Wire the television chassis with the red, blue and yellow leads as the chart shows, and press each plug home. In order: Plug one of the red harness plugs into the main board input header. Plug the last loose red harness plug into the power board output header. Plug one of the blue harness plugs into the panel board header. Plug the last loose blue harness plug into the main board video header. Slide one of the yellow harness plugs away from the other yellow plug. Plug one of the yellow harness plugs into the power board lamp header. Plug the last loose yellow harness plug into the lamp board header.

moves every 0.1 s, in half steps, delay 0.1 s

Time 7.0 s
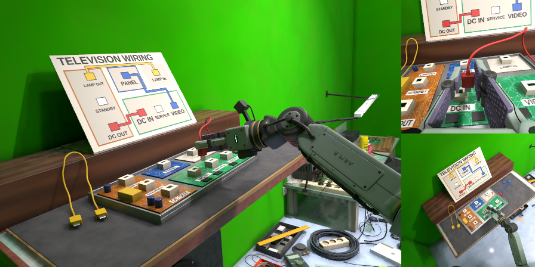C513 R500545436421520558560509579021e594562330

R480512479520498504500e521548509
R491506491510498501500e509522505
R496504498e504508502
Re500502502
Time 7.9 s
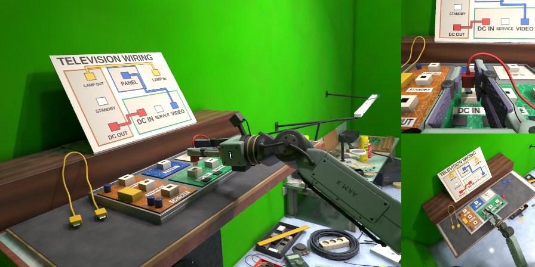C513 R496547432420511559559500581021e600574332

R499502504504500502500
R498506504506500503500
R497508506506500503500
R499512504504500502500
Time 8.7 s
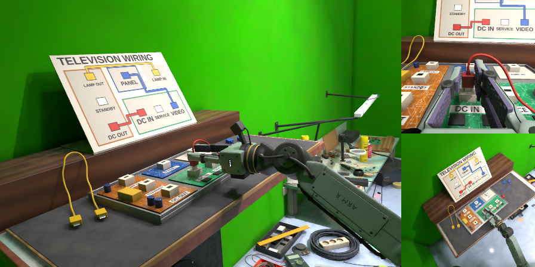C513 R496551433419506559559498581021e602581335

R500524502
R500524502
R498522504
R499512504
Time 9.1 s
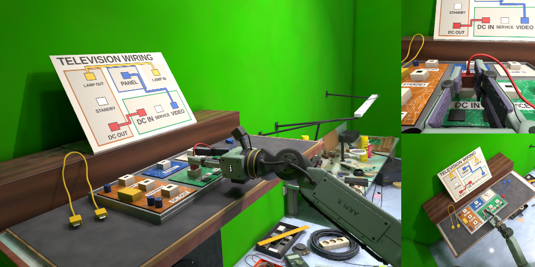C513 R496553433419504559559499581021e603583335

R499508504
R499502504
R499498504
hold
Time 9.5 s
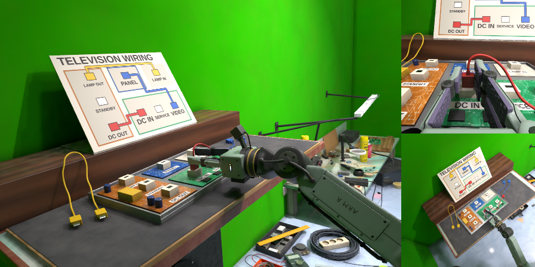C513 R496553433419506559559498581021e602582335

hold
R500498502502502500517
hold
R500498502
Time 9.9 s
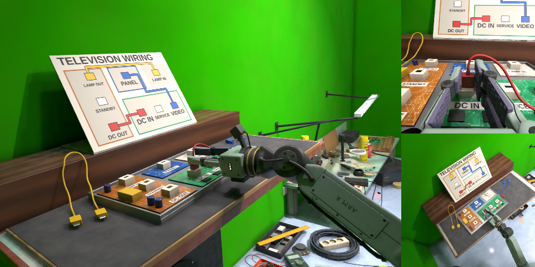C513 R496553434420506559559498581024e602581335

hold
hold
hold
R502498498
R507494495
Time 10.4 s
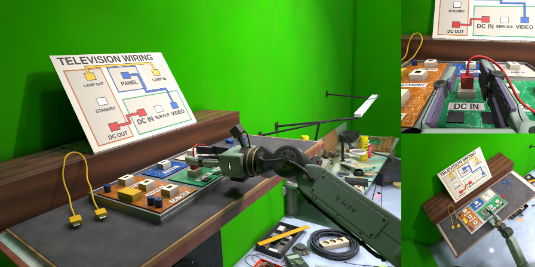C513 R496552434420506559559498581038e602581335

R513490490
R520484484
R527476481
R531470478e518482472
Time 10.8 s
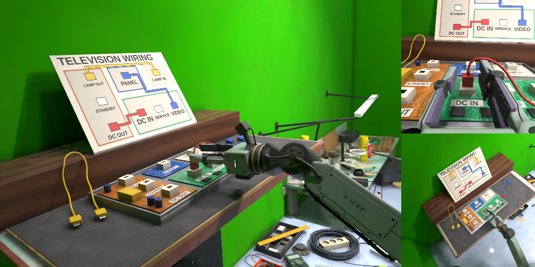C513 R499550431420506559559498581038e604581333

R531470478e520480470
R527478481e517486478
R515488490e512492487
R505496495
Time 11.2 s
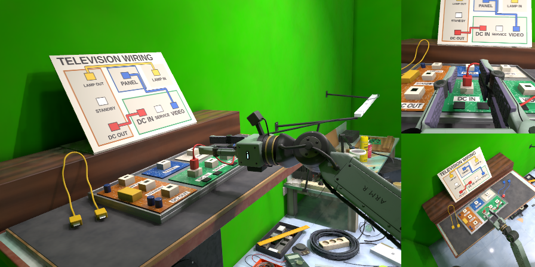C513 R505544427420506559559498581038e608577328

R502498500
hold
hold
R503500506503500492500
R508498515508500483500
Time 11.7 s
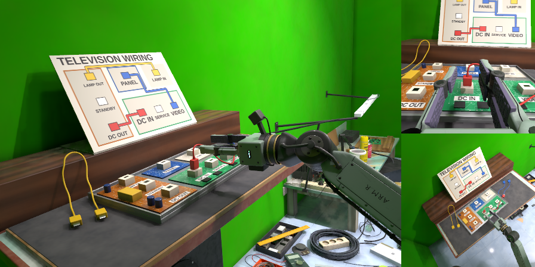C513 R506544426420507559559497581038e608577327

R516496530514500470500
R525496541522500456500e459480519
R534492553527500445500e449472524
R539490561530496435500e437466534
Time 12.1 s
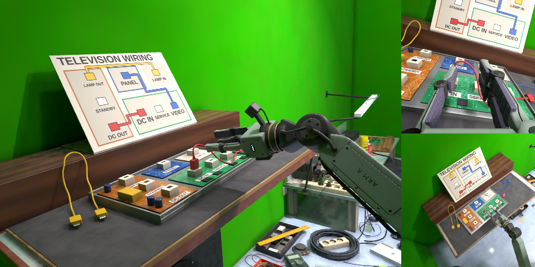C513 R510543434423519561555472579038e603575330

R540488564529492431500
R542490564527488431500
R543492562525484431500
R539494561523482432500e438452557
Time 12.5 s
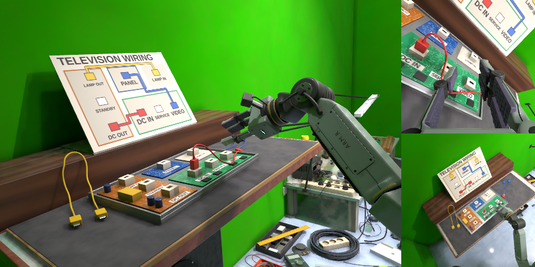C513 R519541447435543563525434571038e589567339

R536494563521478432500
R536498563516474434500
R536504567514470433500
R532512565512466435500
